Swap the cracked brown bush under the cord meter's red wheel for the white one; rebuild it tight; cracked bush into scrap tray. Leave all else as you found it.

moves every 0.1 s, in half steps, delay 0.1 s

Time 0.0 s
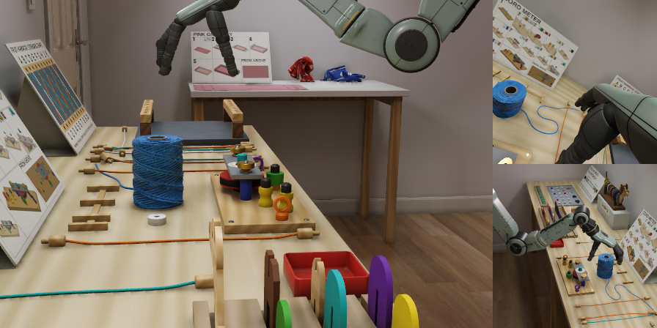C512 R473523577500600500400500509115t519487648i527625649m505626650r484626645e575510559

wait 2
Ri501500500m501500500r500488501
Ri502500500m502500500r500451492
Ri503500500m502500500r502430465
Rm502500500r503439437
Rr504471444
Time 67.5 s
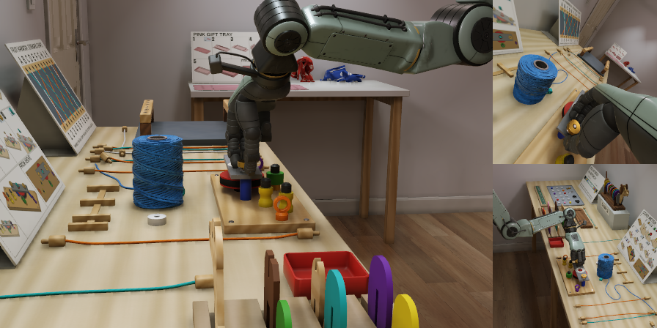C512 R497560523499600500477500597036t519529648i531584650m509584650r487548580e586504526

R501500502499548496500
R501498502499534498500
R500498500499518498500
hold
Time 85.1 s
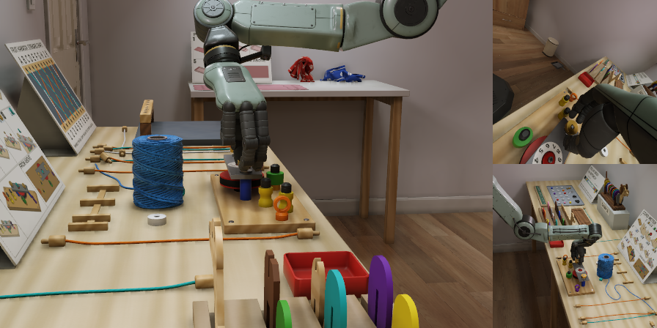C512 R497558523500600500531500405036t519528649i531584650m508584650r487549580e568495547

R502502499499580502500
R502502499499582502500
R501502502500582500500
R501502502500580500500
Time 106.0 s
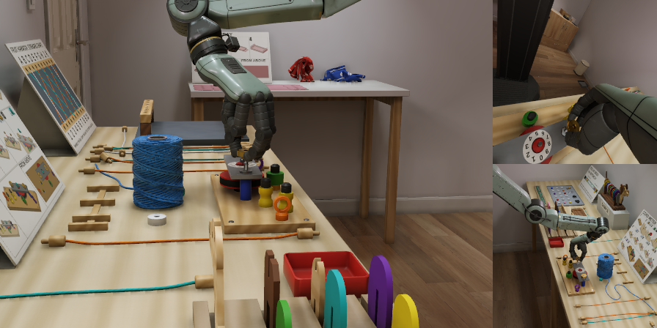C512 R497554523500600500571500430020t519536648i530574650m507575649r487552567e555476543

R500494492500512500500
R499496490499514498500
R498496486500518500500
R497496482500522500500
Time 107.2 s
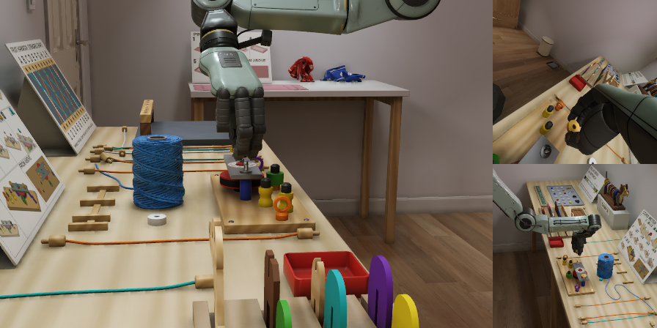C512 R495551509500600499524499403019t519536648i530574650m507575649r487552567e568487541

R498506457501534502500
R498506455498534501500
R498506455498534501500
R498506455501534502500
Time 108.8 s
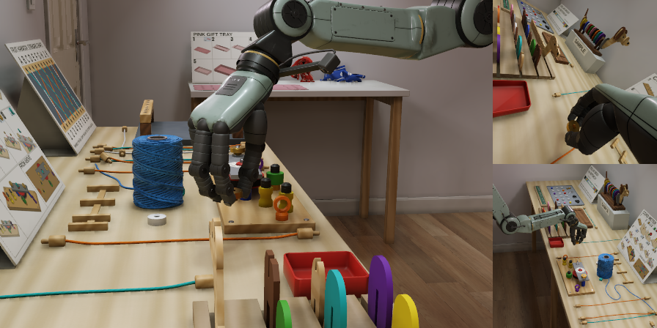C512 R492559467500600500427500431019t519536648i530574650m507575649r487552567e589498527

R501532444501532502500
R503530449501528502500t501523493i498489496
R501528458501524502500
R501530473501516502500
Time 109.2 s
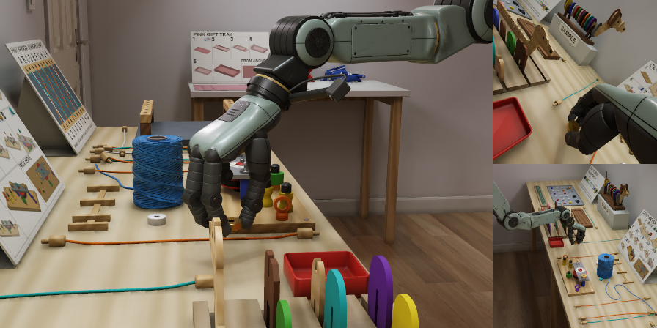C512 R492565456500600500414500448019t519536648i530574650m507575649r487552567e588495519

R502530485500508500500
R501528496
R500520500
R503512503
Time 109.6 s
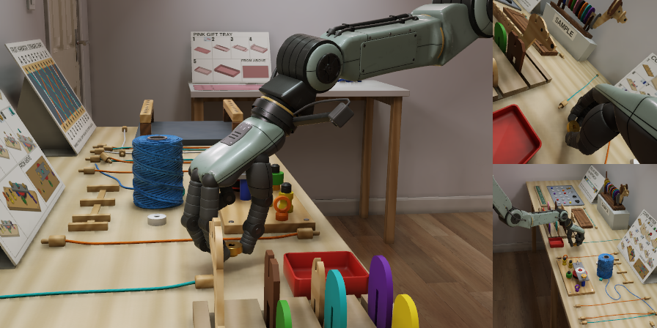C512 R492572451500600500409500458019t518536648i530573649m507575649r487552567e586493515

hold
hold
R500500500
hold
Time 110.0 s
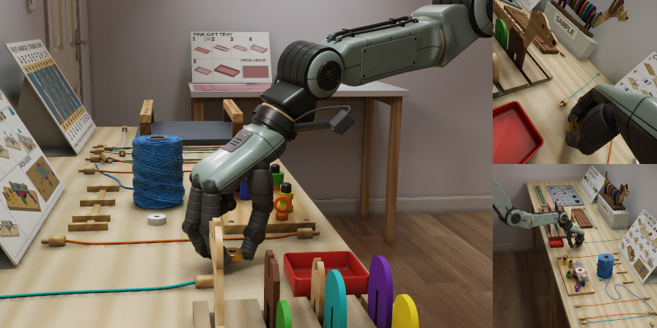C512 R492574451500600500409500458019t518536648i530573649m507575649r487552567e586493515

R498502501
R498504501
R501504502
R502504501
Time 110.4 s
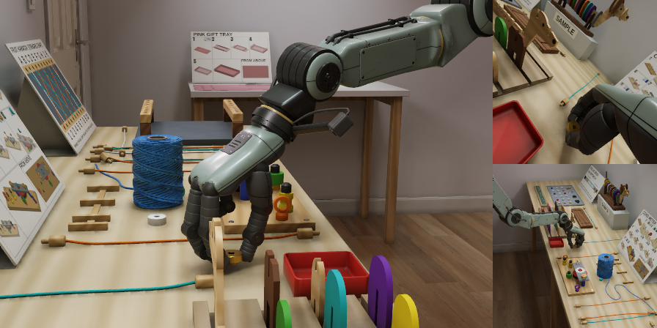C512 R492575451500600500409500458019t518536648i530573649m507575649r487552567e586493515

R500504500
R500504500t503524492m500488495
hold
hold
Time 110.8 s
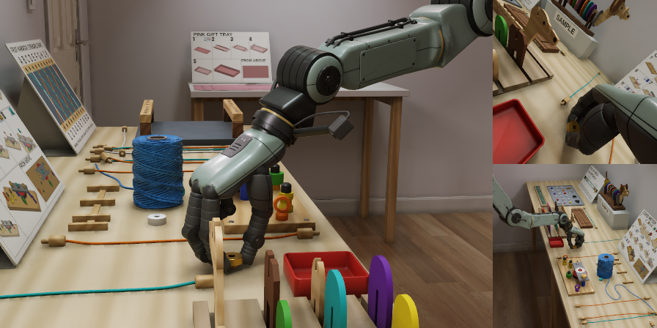C512 R492576451500600500409500458019t518536648i530573649m508575649r487552567e585493515

hold
Rt501512497i499495498m500494498
R500500500t499500500i500499500m500499500
Rt500499500i500501500m500501500
hold
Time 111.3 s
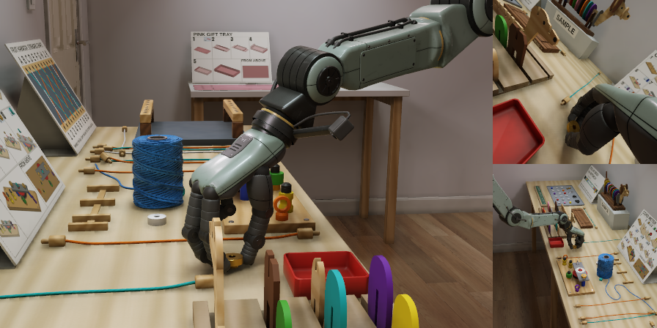C512 R492576451500600500409500458022t518534649i530574650m508576650r487552567e586493515

Rt500500499i500501500m500501500
Ri500501500
Rt500496500i500505500m500505500r500500501
Rt501494500i500508500m500508499r500498505
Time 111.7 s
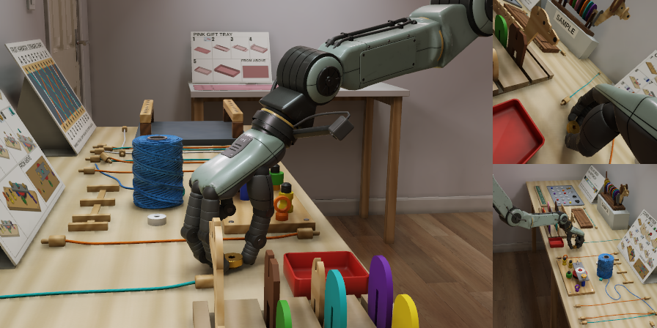C512 R492576451500600500409500458025t518533648i530576650m508578650r487552567e585493515

Rr500499506
Rt501498500m500503500r500499506
Rr500499506
Rr500499506
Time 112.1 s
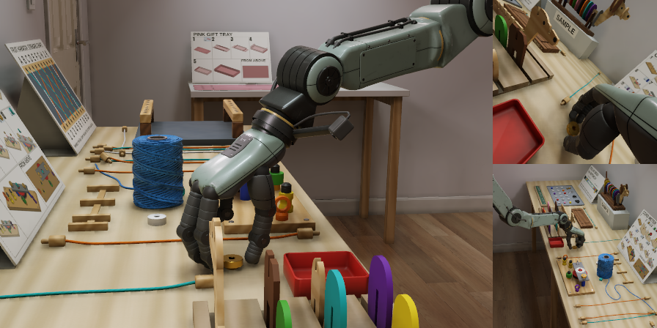C512 R492576451500600500409500458037t519528648i530583650m508585649r487550574e585493515

Rm500499500r500498505
hold
hold
R502490499500504500500
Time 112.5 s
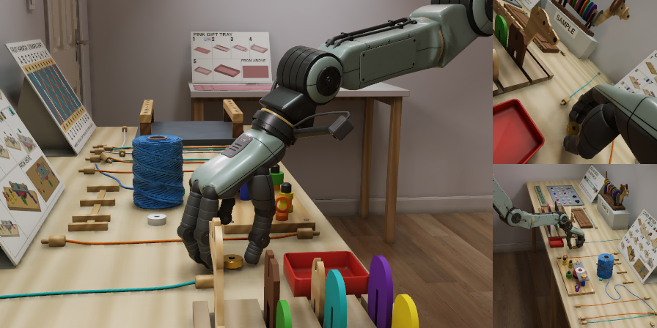C512 R492576451500600500409500458036t519528648i530583650m508584650r487548580e585493515

R502478499500508500500
R500470500500510500500
R499468504500512500500
R499466513500518500500
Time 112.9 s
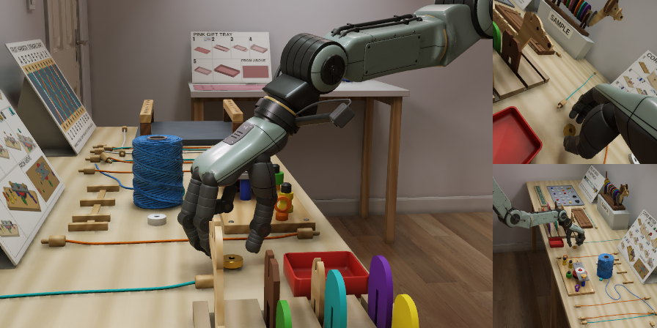C512 R492572451500600500407500462036t519528648i530583650m508584650r487548580e587494515

R500466523500524500500
R499470535502530499500
R500474546502536499500
R501472549502538499500
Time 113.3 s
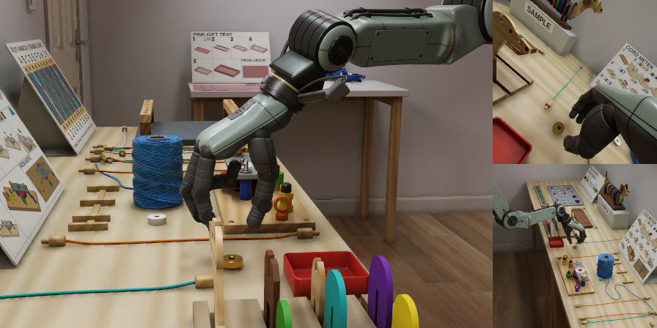C512 R492563457500600500401500483036t519528648i530583650m508584650r487548580e591496517

R502472551502536499500
R501472549502536499500
R501474549502538499500
R500476552502538499500
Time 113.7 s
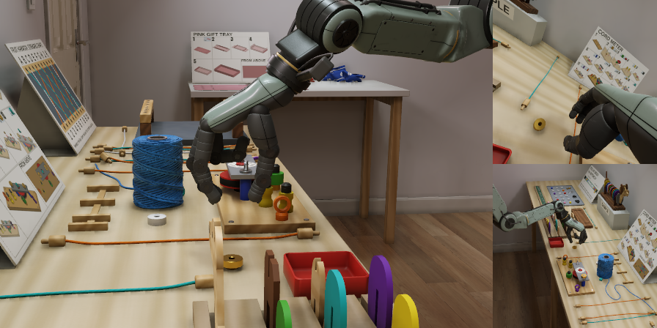C512 R493557469500600500401500512036t519528648i530583650m508584650r487548580e594498519

R500476552502536499500
R499476550502536499500
R501480549502538499500
R502488551502538499500
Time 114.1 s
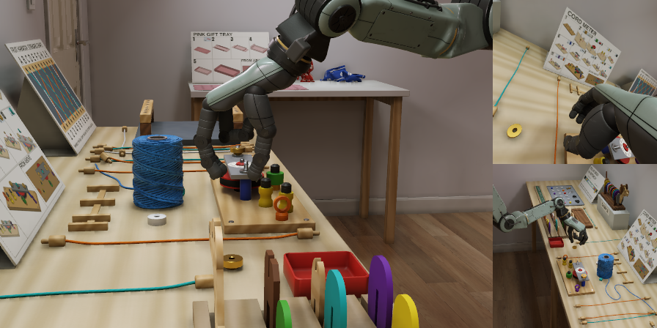C512 R493552480499600500408499540036t519528648i530583650m508584650r487548580e594498520

R500496554501536498500
R499500556501536498500
R500500558502538499500
R502500558502538499500
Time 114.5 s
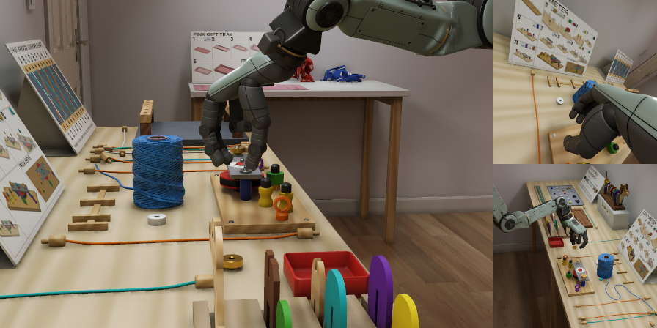C512 R493551492500600500423500564036t519528648i530583650m508584650r487548580e593498521

R502500558502536499500
R502500558500536500500
R502498558500536500500
R502498558502536499500
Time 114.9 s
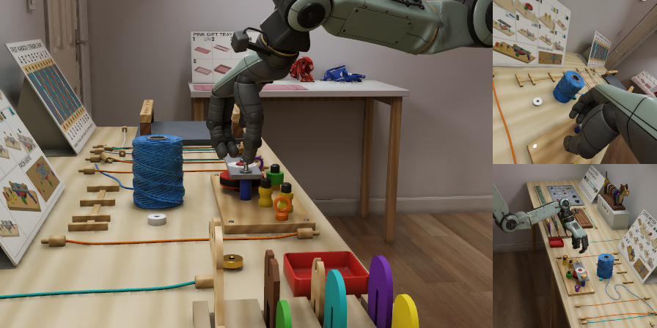C512 R494551505500600500445500583036t519528648i530583650m508584650r487548580e590498523

R500498558501538498500
R499498556501538498500
R501498556502536499500
R501498556502536499500
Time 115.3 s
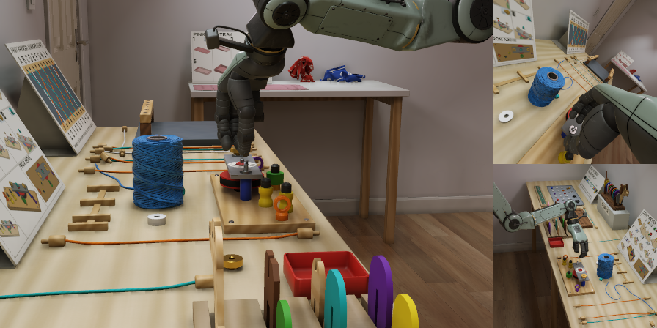C512 R494550516500600500468500595036t519528648i530583650m508584650r487548580e586496525

R499496556500536500500
R497498557500536500500
R499502556502536499500
R499500554502538499500
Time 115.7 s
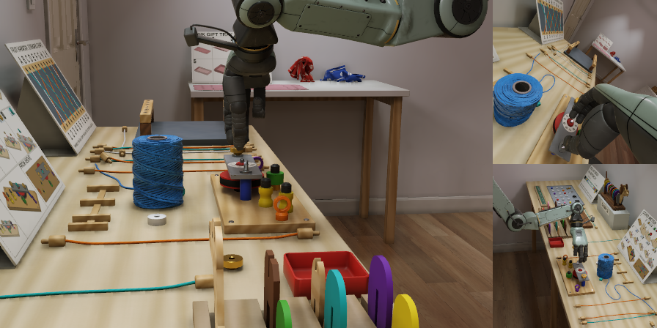C512 R494550529500600500495500600036t519528648i530583650m508584650r487548580e581494527

R501498556499538498500
R499498556500536500500
R499500556502536499500
R500502554500536500500
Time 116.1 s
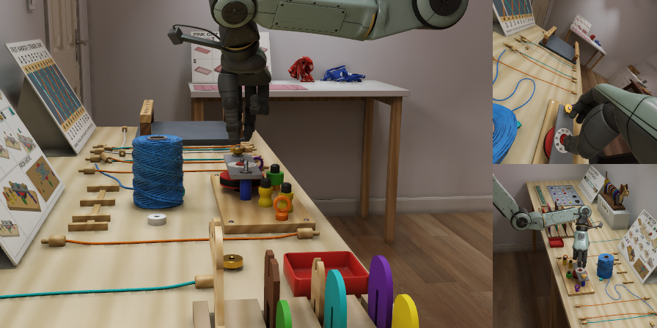C512 R494550543500600500528500596036t519528648i530583650m508584650r487548580e574491531

R501508549499536498500
R498512546502536499500
R499516542502536499500
R500520531500534500500
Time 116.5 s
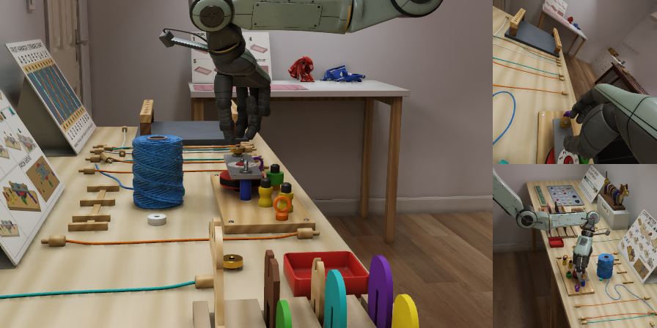C512 R494551553500600500551500586036t519528648i530583650m508584650r487548580e566486536

R500522521500530500500
R500524508500524500500
R498524501500520500500
R498520501500518500500
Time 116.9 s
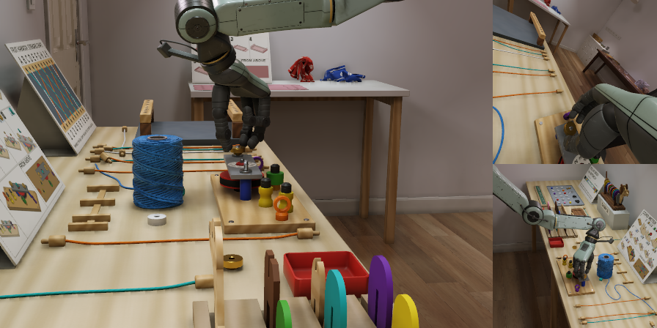C512 R494558558501600500571499571036t519528648i530583650m508584650r487548580e558479539

R499514502500514500500
R500508500
hold
Rt501504500i500499500m500498500
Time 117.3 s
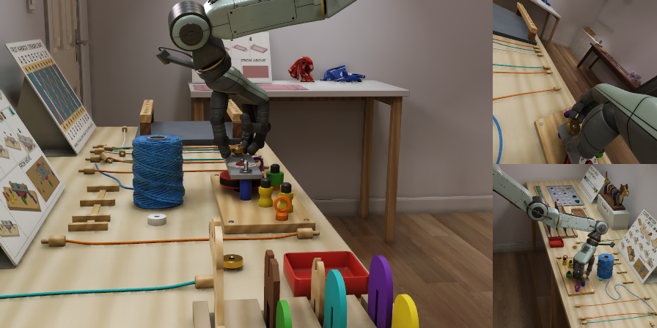C512 R493560558501600500577499564036t519528648i530583650m508584650r487548580e553474539

Rt501511498i500495499m500495498r500500497
Rt502519496i499491498m500491497r500500496
Rt503531490i499485496m500485495
Rt504535486i498483495m499484494r500500496
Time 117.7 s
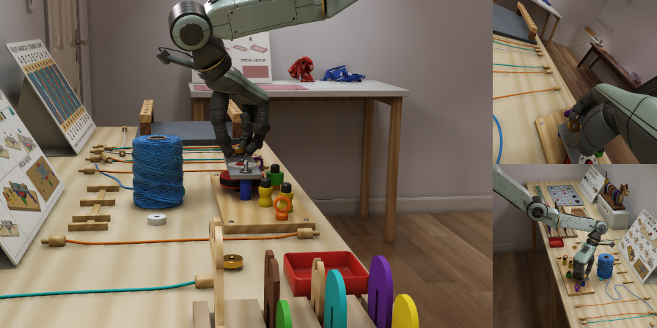C512 R493560558501600500576499565022t520537647i530577648m508578648r487548576e553474539

Rt504534485
Rt504536485i498483495m499483493r500500497
Rm500482493r500501497
Rr500501497
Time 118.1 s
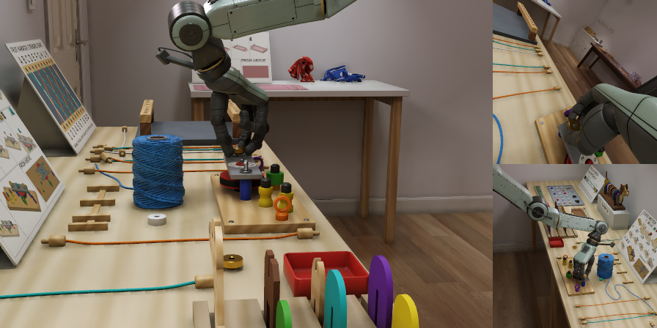C512 R493560558501600500576499565019t520538647i530576649m507576648r487548573e553473539

Rt504536484r500501497
hold
R502502501500498500500r500501498
R502502501500488500500
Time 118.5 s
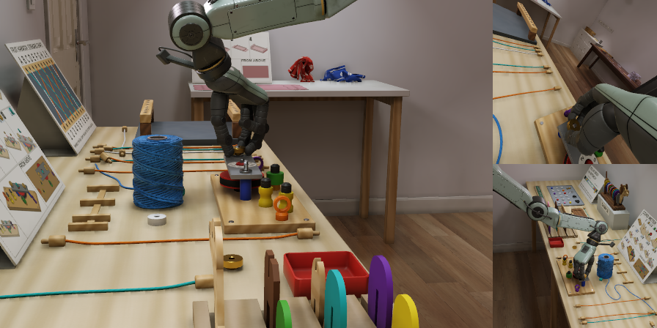C512 R493560558501600500576499565019t520538647i531575649m508576648r487549569e553474539

R501502502500476500500
R501502502500462500500r500502499
R501502502500450500500
R501502502500438500500
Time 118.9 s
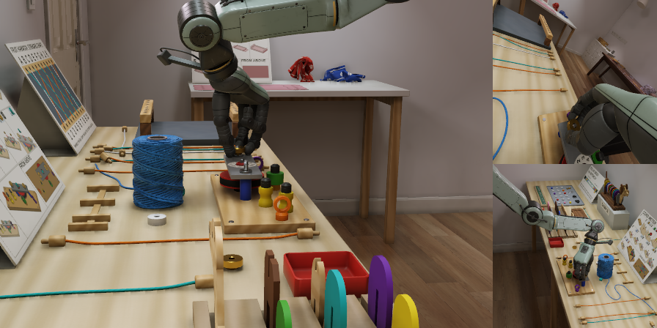C512 R493560558501600500560500580018t520538647i531575649m508576648r487551568e559480538

R501502502500430500500
R501502502501426502500
R501502502501420502500
R501502502501418502500
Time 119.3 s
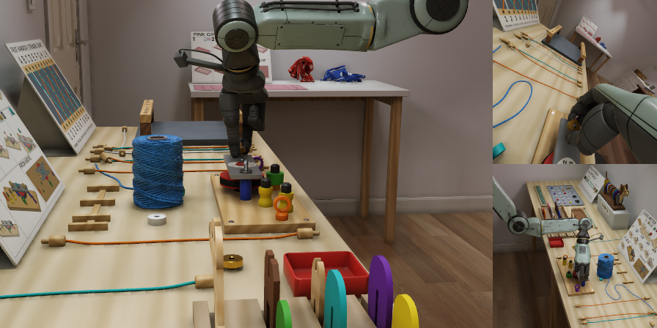C512 R493560558501600500511500599018t520538647i531575649m508576648r487552568e576493538

R501502502501420502500
R499502502501422502500
R499502502501426502500
R499500502501430502500
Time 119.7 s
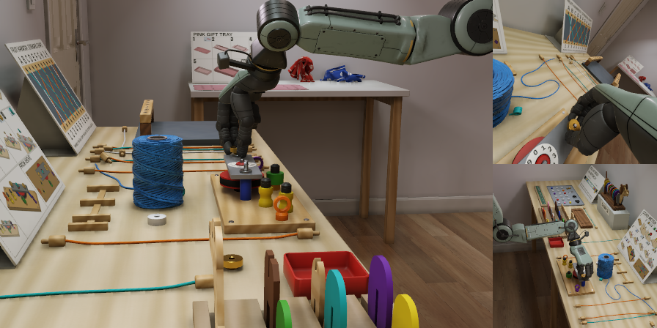C512 R494560558501600500452500588018t520538647i531575649m508576648r487552568e595502541

R499500502501434502500
R497500503501438502500
R497500503501442502500
R497500503501444502500
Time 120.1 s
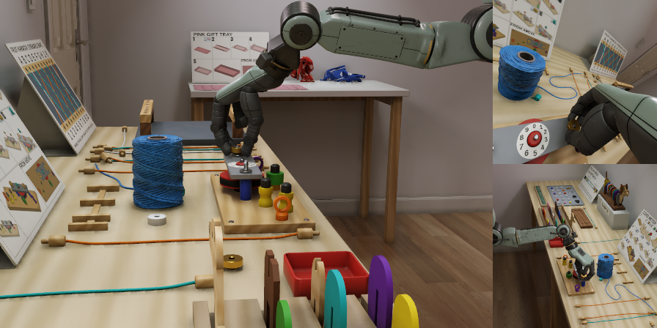C512 R494560558501600501419500559018t520538647i531574649m508576648r487552568e606505544

R496500501498444501500
R496500501498446501500
R496500501501446502500
R496500501501446502500
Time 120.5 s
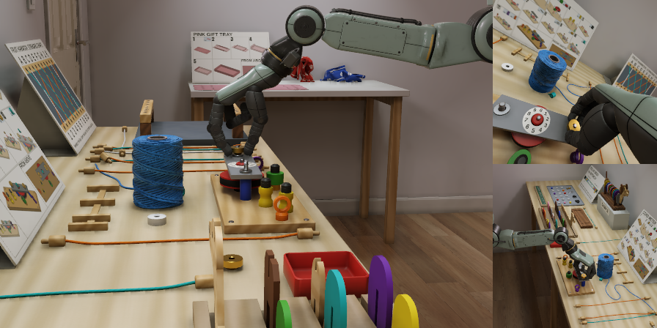C512 R494560558500600501401500516018t520538647i531574649m508576648r487552568e609506546

R496500501498446501500
R496500501498444501500
R496500501500442500500
R496500501500440500500
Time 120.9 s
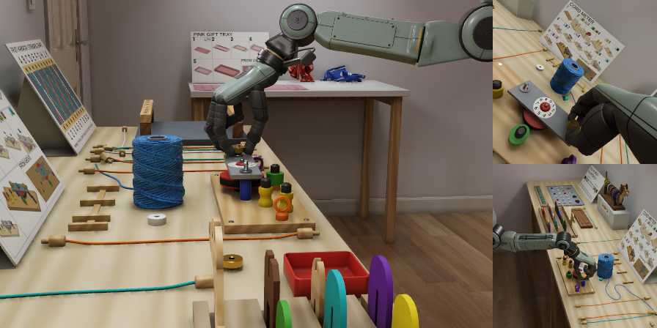C512 R494560558500600500402500479018t520538647i531574649m508576648r487552568e606505550

R496500499500436500500
R496500499500432500500
R496500499498428501500
R496502499498424501500
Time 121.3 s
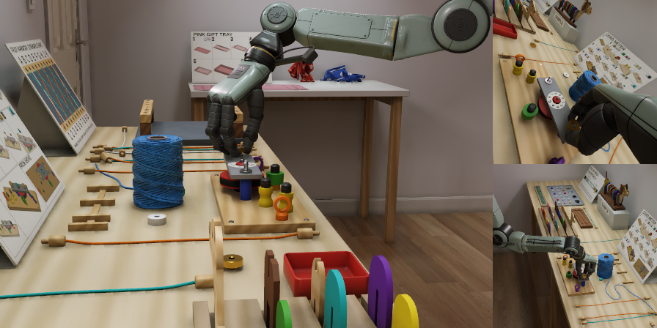C512 R493560558499600501428500431018t521538647i531574649m508575648r487552568e595501555

R496502499500418500500
R498500499499416498500
R497502497499422498500
R497502497499428498500
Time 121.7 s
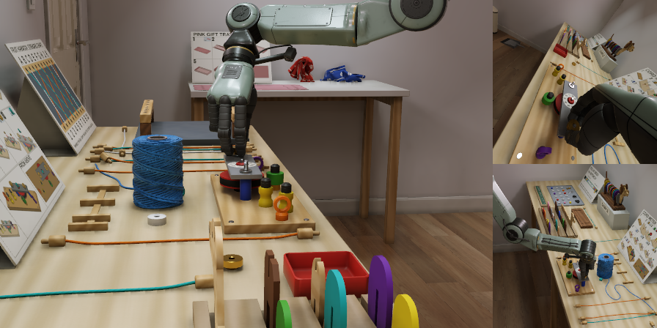C512 R493560558499600500481500402018t521538647i531574649m507575648r487552568e577492562

R499500498500432500500
R499500498500438500500
R501500496499450498500
R501500496500462500500t502537484i497484494m500484493
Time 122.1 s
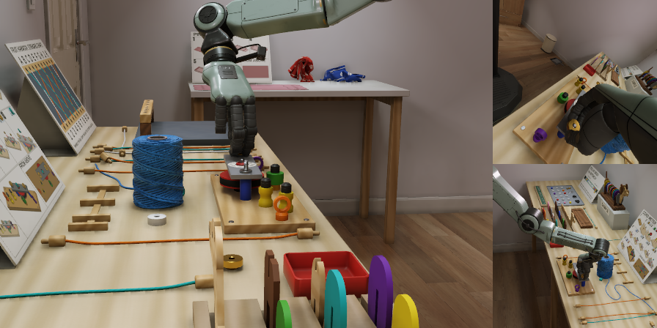C512 R493560558500600499529499404018t521538647i531575649m507575648r487552568e560478564

R501500498500476500500
hold
hold
R501500498500498500500
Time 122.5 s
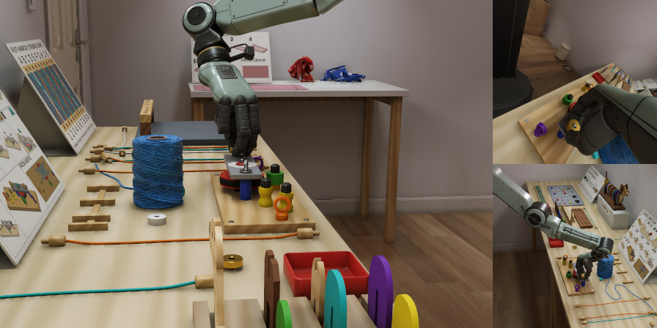C512 R493560558500600499542499409018t520538647i531574649m508575648r487552568e553471564

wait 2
Rt501519494i498492498m500491497
Rt500501500i500499500m500499500
Rt500499500i500501500m500501500
hold
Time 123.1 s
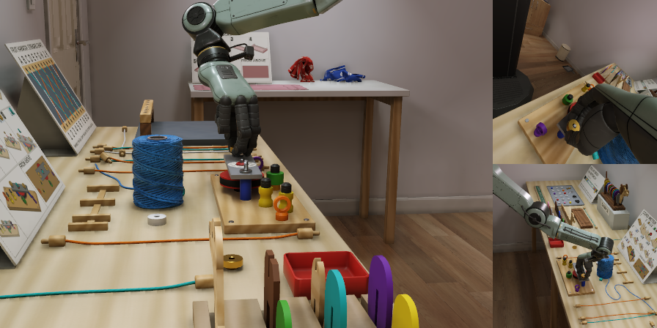C512 R493559558500600499542499409020t520537648i531575649m508576649r487552568e553471564

Ri500501500m500501500
Rt500501500i500502500m500501500
Rt500497500i500506500m500505500r500500501
Rt500494500i500508500m500508500r500498505
Rt499493500i500506501m500506501r500497508
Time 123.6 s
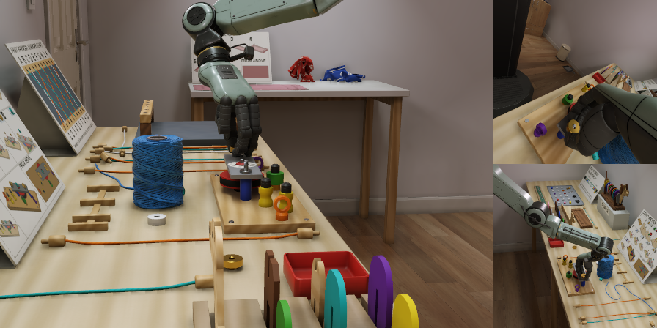C512 R493560558500600499543499409025t520534648i531578649m508578649r487552568e553471564

Rt499496501i500502501m500502501r500497508
R500500500500506500500r500499506
R500500500500518500500i499500500r500499504
R500500500500534500500t500501500r500500503
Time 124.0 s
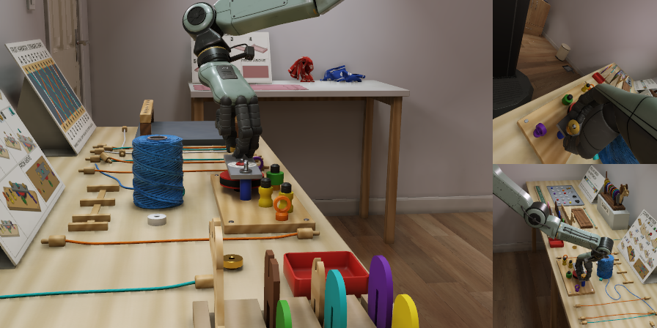C512 R493560558500600499541499409037t519528649i531583650m508584650r487549577e554472564

R500500500500548500500
R500500500500560500500
R500500500500568500500
R502502499501570502500
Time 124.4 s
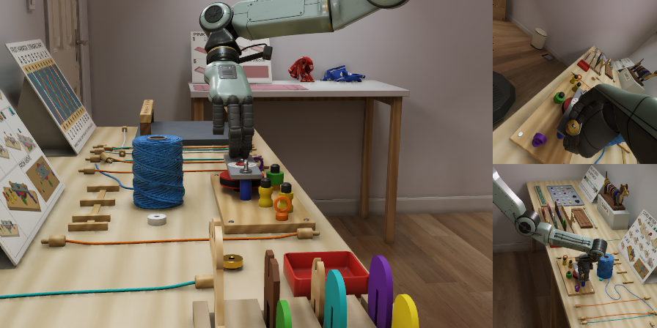C512 R493560558500600500513500401036t519528649i530584650m508584650r487549580e566483564

R502502499501574502500
R502500499501580502500
R500500500501580502500
R500502500501576502500
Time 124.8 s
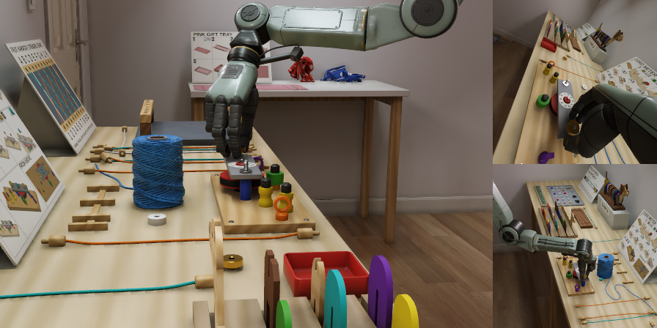C512 R493560558500600500451500413036t519528649i530584650m508584650r487549580e585496559

R500502500501572502500
R500500500501568502500
R500500500501562502500
R500502500501560502500
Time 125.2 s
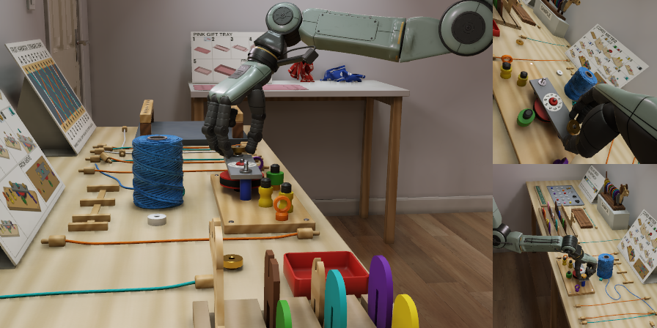C512 R493560558500600500412500452036t519528649i530584650m508584650r487549580e600503553

R499502498501558502500
R498500499502554501500
R498500501502554499500
R500502500502554499500
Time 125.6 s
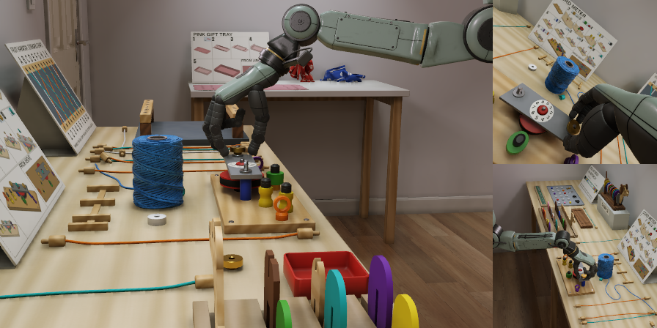C512 R493560558500600500400500495036t519528649i530584650m508584650r487549580e608505548

R500500500502554501500
R500500500502554499500
R499502498502552499500
R498502499502554499500
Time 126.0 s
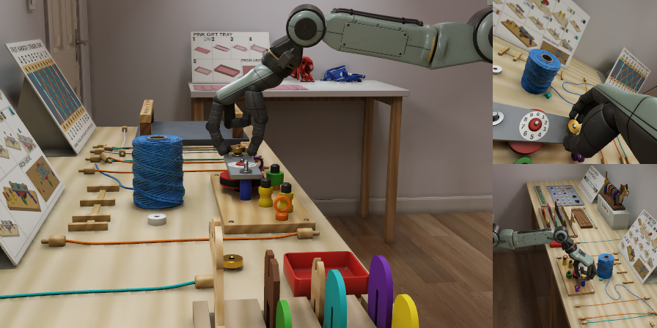C512 R494560558500600500407500537036t519528649i530584650m508584650r487549580e609506546

R498500501500558500500
R500500500500560500500i500499500
R499502498501564498500
R499502498501568498500
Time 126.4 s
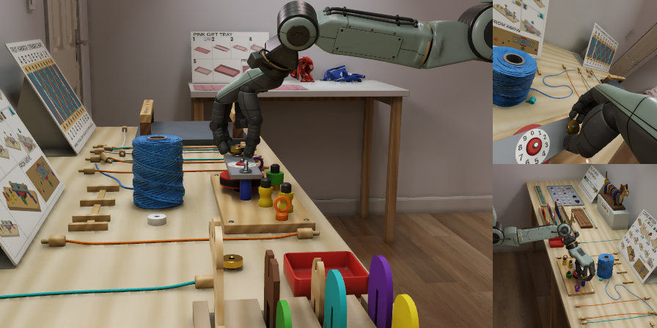C512 R494560558499600500432500573036t519529649i530584650m508584650r487549580e604504543

R499502498501572498500
R498502501501576498500t501500500
R498502501501578498500
R498502501499580498500
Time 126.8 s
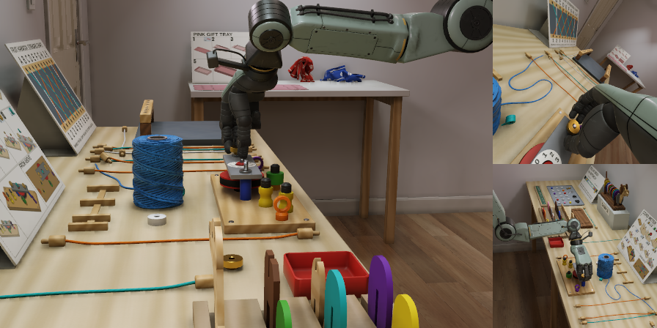C512 R494560558500600500481500598036t518529649i531583650m508584650r487549580e589499539

R498502499499578498500t502500500
R499502498499576496500
R500502500499572496500
R500500500499564496500
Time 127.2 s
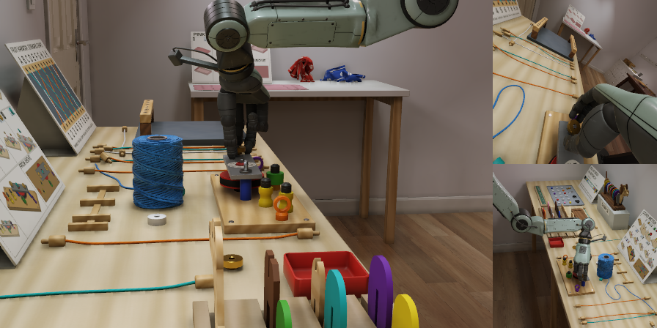C512 R493560558499600500540500592037t519529648i531583650m508586650r487549580e570488537

R501500498499552496500m499495499
R501502496499540498500m499493498
R501500496498526499500
Rt500499501m500493498
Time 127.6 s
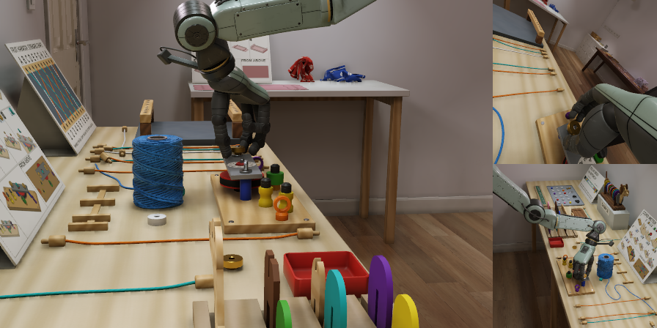C512 R494560558500600501573499568038t520529648i531583650m508587651r487549580e555476539

Rm500493498
hold
hold
Rt499505499i500497500m501498499
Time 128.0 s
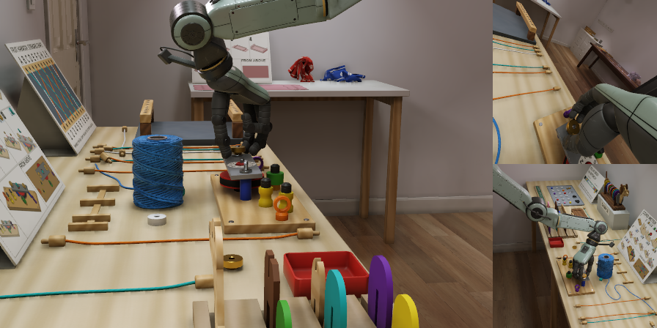C512 R494560558501600500577499564037t520528649i531583650m508585650r487549580e554474539

Rt499507499i500493500m501499499
R498500499500500500500i500490500
Ri500495500m500499500
Rt500499500i500500499
